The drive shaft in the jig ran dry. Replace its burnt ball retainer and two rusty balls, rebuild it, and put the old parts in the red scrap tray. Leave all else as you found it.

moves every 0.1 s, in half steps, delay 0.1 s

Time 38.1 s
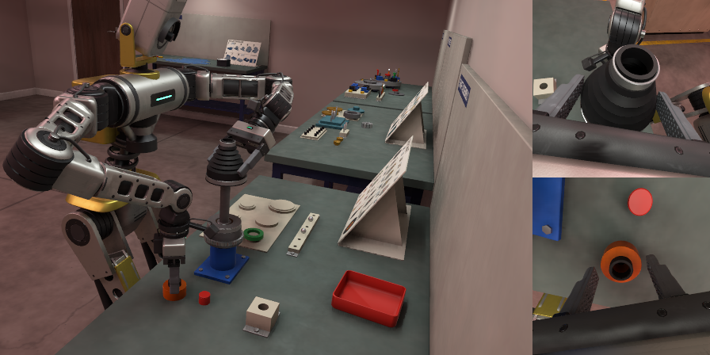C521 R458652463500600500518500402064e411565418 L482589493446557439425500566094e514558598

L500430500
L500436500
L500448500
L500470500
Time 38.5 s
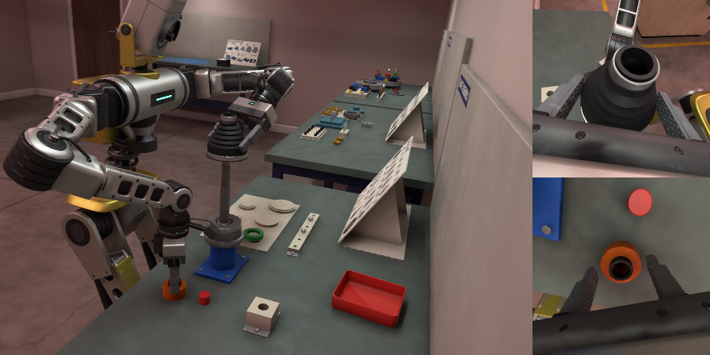C521 R458652463500600500518500402064e411565418 L481574493446558439425500567094e514551598

hold
hold
hold
R506476509500494500492 L524492513500498500500
R514448517500488500500e515478503 L549486526500494500500
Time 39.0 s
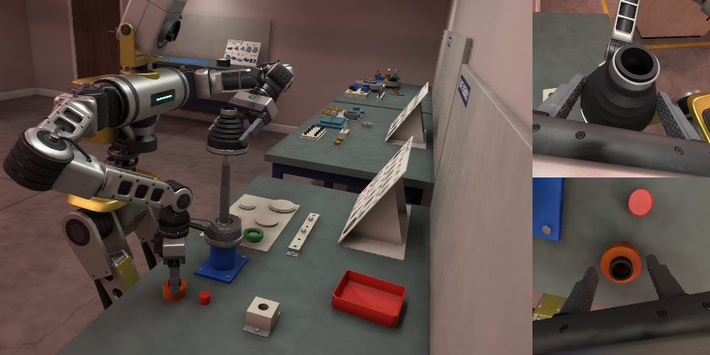C521 R458653463500600500518500402064e411565418 L482572493446557439425500566094e514550598

R523426528500484500500 L572496537498490500500
R526414533500480500500 L585516538500488500500
R526410533500480500500 L582544528500486500500
R526408535500478502500 L571568516500486500500e499532523
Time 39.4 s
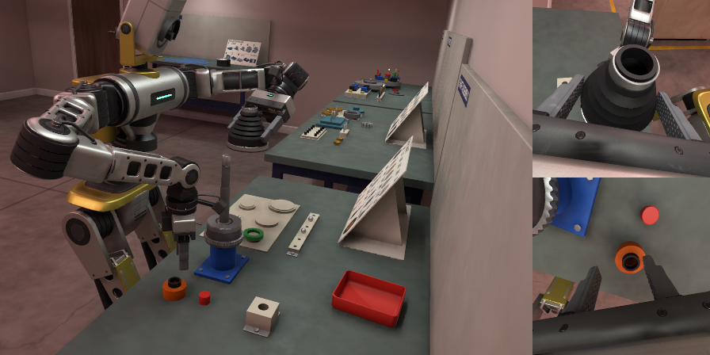C521 R462638468500600500529500404056e415559418 L496572500450557435421500562094e514552606

R527406537500478502500 L557586505500488500500e501538514
R529406538500478500500 L545596498500488500500e499542506
R529408538500476500500 L537602492500488500500
R529408538500476500500 L532600489500490500500
